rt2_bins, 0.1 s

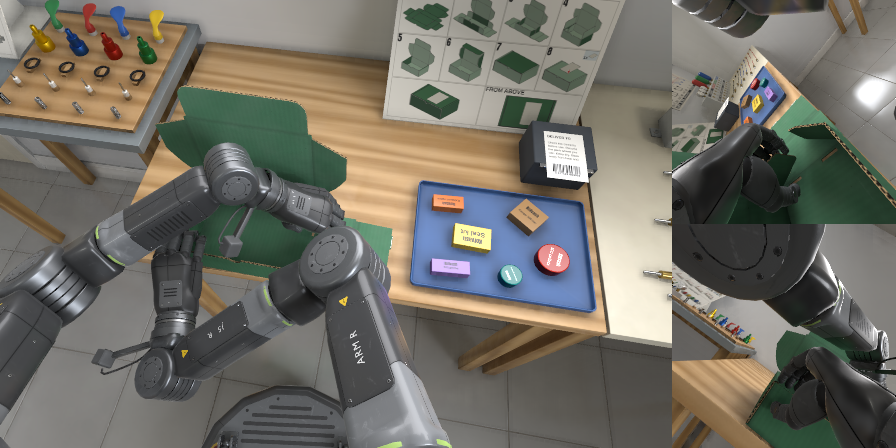R 414 144 866, 77 10 -63, 63 7 78, 27, tips 14 26 125, 21 68 125, 4 68 125, -12 69 121, -28 71 110. L 471 -86 847, 21 -3 -98, 17 99 0, 44, tips 15 -17 124, 21 -78 126, 4 -76 125, -12 -76 122, -27 -89 109. Base. Camera 134 -151 1528, 46 3 -89, 4 -100 -1

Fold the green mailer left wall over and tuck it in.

0 128 128 128 128 128 128 222 129 127 128 128 128 128 128 128 128 128 128 128 128 128 128 128 128 127 128 125 127 157 128 127 128 128 127 128 128 129 128 128 129 128 128 128 128 128 128 128
